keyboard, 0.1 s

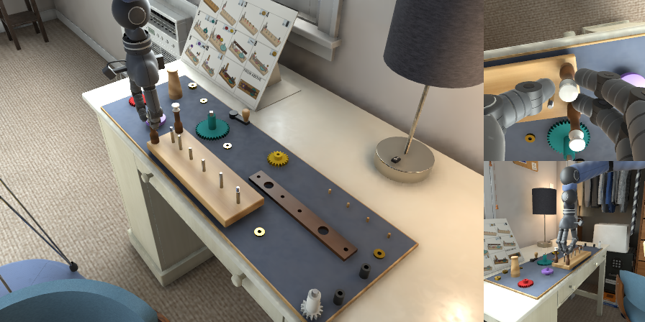R -228 580 827, 0 100 0, -43 0 90, 19, tips 0 -22 177, 15 20 178, -15 20 178. Base. Camera 701, -1 66 75, 100 1 0

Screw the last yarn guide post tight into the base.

> d1 r1 w1 q9
